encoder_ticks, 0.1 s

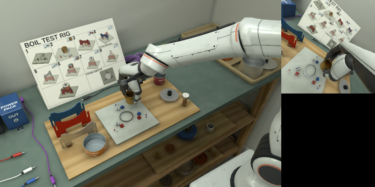R joints -24 2 121 -40 28 39, 577 194 954, 2 -1 -100, 100 6 2, 40, tips 21 36 176, 34 98 178, 9 97 178, -14 60 80, -31 59 72. Torso joints 463. Base. Camera -64 503 1629, 64 -35 -68, -49 -87 0
1779,2069,3430,1596,2366,2493,40,21,36,176,34,98,178,9,97,178,-14,60,80,-31,59,72,463,0,0,2048

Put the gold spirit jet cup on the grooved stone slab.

1711,2055,3452,1538,2398,2585,25,22,45,174,33,93,177,9,93,176,-14,62,79,-31,59,72,463,0,0,2048
